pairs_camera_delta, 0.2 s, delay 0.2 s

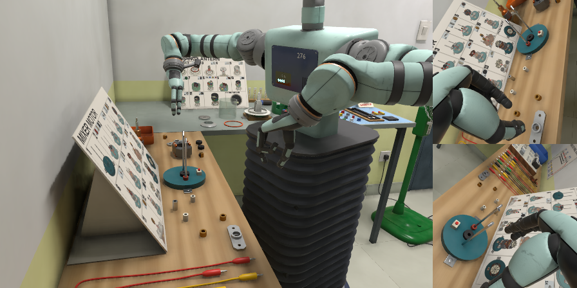R -122 -115 992, -3 93 37, 7 37 -93, 81, tips 13 -10 103, 18 89 104, 3 90 105. L 116 34 653, -4 93 36, 87 21 -44, 11, tips 13 -23 105, 13 -57 106, 5 -36 62. Base. Camera 452, 4 -93 -36

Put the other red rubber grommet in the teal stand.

R: position x=+0 y=+0 z=+0 rotation rx=-0.1 ry=+0.0 rz=+0.0 grip=-7 thumb thumb_x=+0 thumb_y=+0 thumb_z=+0 index index_x=-3 index_y=+0 index_z=+0 middle middle_x=+0 middle_y=-37 middle_z=-10 | L: position x=+0 y=+0 z=+0 grip=+1 thumb thumb_x=+0 thumb_y=+0 thumb_z=+0 index index_x=+0 index_y=+0 index_z=-1 middle middle_x=+0 middle_y=+0 middle_z=+0 | base forward=+0 left=+0 turn_left=+0.0
